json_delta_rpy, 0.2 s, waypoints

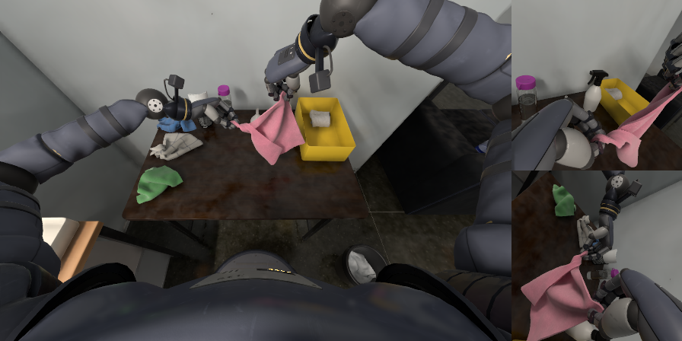R 526 -76 1027, 34 -26 -90, 30 94 -16, 0, tips 17 43 122, 21 58 125, 4 54 124, -12 52 122, -28 54 110. L 540 72 921, -24 -75 -62, -95 30 0, 0, tips 14 -42 122, 22 -56 125, 4 -56 124, -13 -52 122, -28 -54 109. Base. Head 0 57. Camera 120 0 1301, 54 0 -84, 0 -100 0

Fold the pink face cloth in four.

{"right": {"position": {"x": 5.1, "y": 5.1, "z": 9.8}, "rotation": {"roll": -2.7, "pitch": -3.6, "yaw": 7.6}, "thumb": {"thumb_x": -0.1, "thumb_y": 7.7, "thumb_z": -3.0}, "index": {"index_x": -0.6, "index_y": -7.0, "index_z": -3.1}, "middle": {"middle_x": 0.2, "middle_y": -1.6, "middle_z": -0.9}, "ring": {"ring_x": 0.0, "ring_y": 0.4, "ring_z": 0.0}, "little": {"little_x": 0.1, "little_y": 0.0, "little_z": 0.0}}, "left": {"position": {"x": 8.3, "y": -8.9, "z": -6.7}, "rotation": {"roll": -6.5, "pitch": 2.1, "yaw": 1.2}, "thumb": {"thumb_x": 2.6, "thumb_y": -7.4, "thumb_z": -3.2}, "index": {"index_x": -0.9, "index_y": 7.5, "index_z": -2.8}, "middle": {"middle_x": 0.2, "middle_y": 1.7, "middle_z": -1.1}, "ring": {"ring_x": 0.0, "ring_y": -0.9, "ring_z": 0.0}, "little": {"little_x": 0.1, "little_y": -0.9, "little_z": 0.0}}, "base": {"forward": 0.0, "left": 0.0, "turn_left": 0.1}}
